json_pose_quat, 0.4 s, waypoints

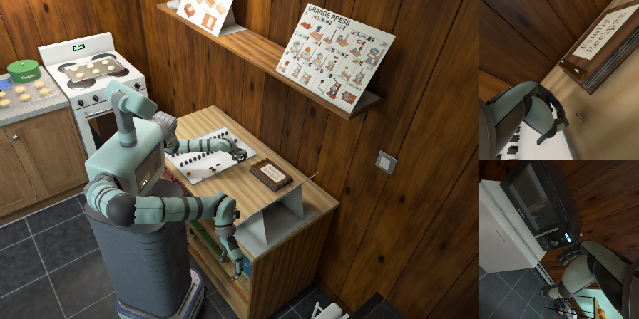R 532 -297 398, -16 -25 -95, 82 -57 1, 55, tips 13 6 105, 18 73 105, 4 74 106. L 282 587 42, 3 4 -100, -55 -83 -5, 0, tips 15 -33 90, 16 -42 91, 5 -37 59. Base. Camera 742 -888 1391, -23 72 -65, 94 33 3
{"right": {"position": [0.532, -0.297, 0.398], "rotation": [0.074, 0.876, 0.459, -0.131], "gripper": 0.055, "thumb": [0.013, 0.006, 0.105], "index": [0.018, 0.073, 0.105], "middle": [0.004, 0.074, 0.106]}, "left": {"position": [0.282, 0.587, 0.042], "rotation": [0.025, -0.957, 0.289, -0.008], "gripper": 0.000, "thumb": [0.015, -0.033, 0.090], "index": [0.016, -0.042, 0.091], "middle": [0.005, -0.037, 0.059]}, "base": [0.000, 0.000, 0.000]}

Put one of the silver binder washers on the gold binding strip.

{"left": {"position": [0.276, 0.583, 0.021], "rotation": [0.024, -0.957, 0.290, -0.008], "thumb": [0.015, -0.035, 0.089], "index": [0.017, -0.040, 0.090]}}
